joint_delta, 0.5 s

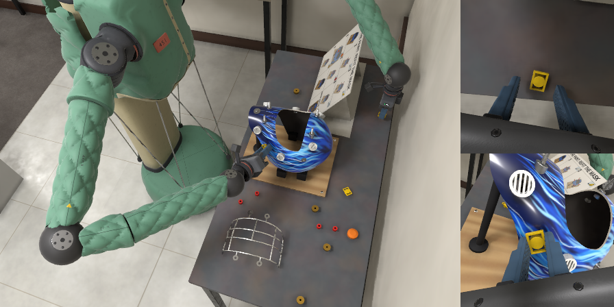R joints 59 71 -86 126 144 -22 52, 583 -168 907, 17 94 -31, 75 8 66, 21. L joints 90 34 -119 75 -81 61 -142, 916 262 758, 0 0 -100, 2 100 0, 46. Torso joints 670. Base. Camera 881 -821 2044, -30 44 -85, 90 43 -10

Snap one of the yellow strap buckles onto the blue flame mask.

R498500501501501500500515 L483494500488495491497460 B500500500
